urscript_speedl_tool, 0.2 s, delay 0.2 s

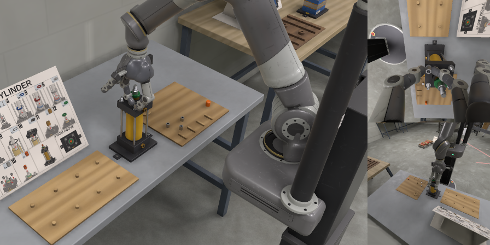R -73 880 1213, 0 100 -1, -76 1 66, 12, tips 0 -19 176, 30 115 165, 0 16 178, -30 121 160. Base. Camera 1101, 6 62 79, 100 -10 0

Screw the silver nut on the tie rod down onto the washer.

speedl(in_tool([0.000, 0.000, 0.000, 0.00, 0.00, -0.56]), a=5)
rq_move(225)
set_thumb([0.000, 0.000, 0.000])
set_index([0.000, 0.027, -0.020])
set_middle([0.000, 0.007, 0.000])
set_ring([0.000, 0.012, -0.011])
set_base([0.000, 0.000, 0.00])
